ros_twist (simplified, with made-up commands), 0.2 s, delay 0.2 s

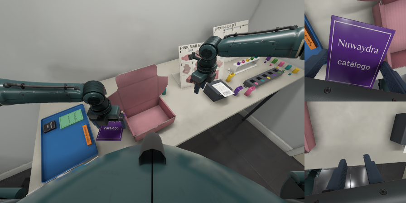R 521 -228 202, 9 -14 -99, 64 -75 16, 34. L 363 183 125, -1 1 -100, -1 -100 -1, 104. Base. Head 0 50. Camera 106 0 598, 64 0 -77, 0 -100 0

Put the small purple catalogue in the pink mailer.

right_twist: {linear: {x: 0.000, y: 0.000, z: 0.000}, angular: {x: 0.00, y: 0.00, z: 0.00}}
right_gripper: {position: 0.034}
left_twist: {linear: {x: 0.128, y: -0.230, z: -0.026}, angular: {x: 0.03, y: 0.04, z: 0.61}}
left_gripper: {position: 0.096}
cmd_vel: {linear: {x: 0.000, y: 0.000}, angular: {z: 0.00}}
head: {pan: 0.00, tilt: 0.00}
